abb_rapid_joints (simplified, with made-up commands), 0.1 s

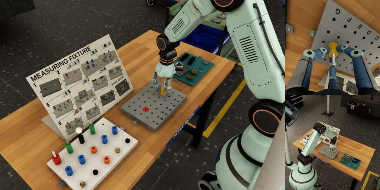R joints 12 27 111 2 34 -102, 435 -96 902, 0 -1 -100, 3 100 -1, 19, tips 0 -16 147, 18 9 146, -14 9 146. Torso joints 281. Base. Camera 4 610 1619, 45 -57 -69, -78 -63 1
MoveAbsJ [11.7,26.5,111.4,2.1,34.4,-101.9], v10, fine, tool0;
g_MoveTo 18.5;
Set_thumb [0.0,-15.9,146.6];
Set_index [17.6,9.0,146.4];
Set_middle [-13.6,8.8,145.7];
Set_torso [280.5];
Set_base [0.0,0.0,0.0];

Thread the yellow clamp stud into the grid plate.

MoveAbsJ [11.7,26.7,111.4,2.6,34.5,-73.8], v20, fine, tool0;
g_MoveTo 4.0;
Set_thumb [1.0,0.5,138.5];
Set_index [-4.5,-2.9,133.4];
Set_middle [4.6,-1.2,134.8];
Set_base [0.0,-0.2,0.0];
